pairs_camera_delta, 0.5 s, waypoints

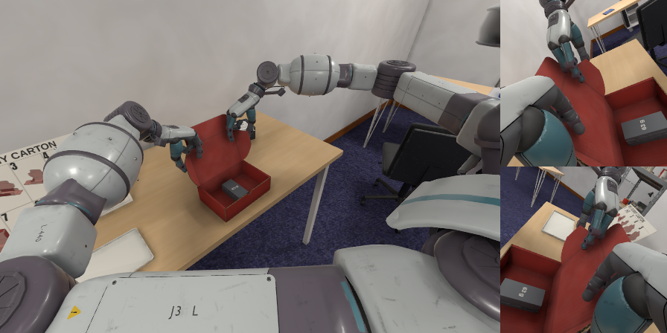R -42 -120 912, -8 85 52, -86 21 -47, 31, tips 20 22 153, 22 93 155, 9 54 93. L -200 -21 790, 13 72 68, -52 64 -57, 32, tips 20 -22 154, 22 -94 155, 9 -54 93. Base. Camera 1480, -1 -78 -62

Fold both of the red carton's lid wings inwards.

R: position x=-7 y=+13 z=-27 rotation rx=-5.5 ry=+2.6 rz=+10.1 grip=-1 thumb thumb_x=+3 thumb_y=+2 thumb_z=+0 middle middle_x=-1 middle_y=+1 middle_z=+1 | L: position x=+29 y=-9 z=+1 rotation rx=+6.3 ry=-3.2 rz=-10.3 grip=-2 thumb thumb_x=+4 thumb_y=-2 thumb_z=+0 index index_x=+0 index_y=+0 index_z=+0 middle middle_x=-1 middle_y=+0 middle_z=+0 | base forward=+0 left=+0 turn_left=+0.0
